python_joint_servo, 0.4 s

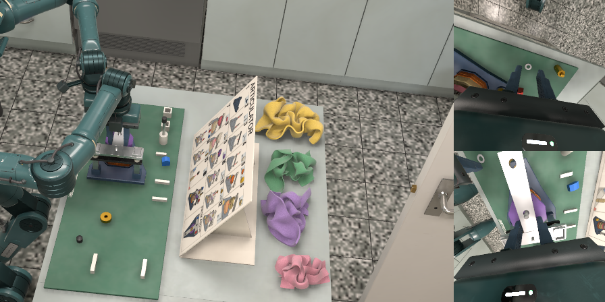R joints 93 8 -87 84 -88 94 -14, 451 33 123, 0 0 -100, 100 0 0, 31. L joints 87 50 -93 124 -95 86 -101, 363 173 51, 0 0 -100, -9 100 0, 32. Torso joints 378. Base. Camera 672 -1226 1543, 4 66 -75, 99 6 10
right.servo_j([1.617, 0.141, -1.511, 1.468, -1.534, 1.639, -0.246])
right.gripper.move(0.031)
left.servo_j([1.512, 0.880, -1.629, 2.170, -1.659, 1.508, -1.756])
left.gripper.move(0.032)
torso.move(0.378)
base.move(0.000, 0.000, 0.000)

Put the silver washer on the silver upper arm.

right.servo_j([1.616, 0.140, -1.511, 1.468, -1.534, 1.639, -0.245])
right.gripper.move(0.042)
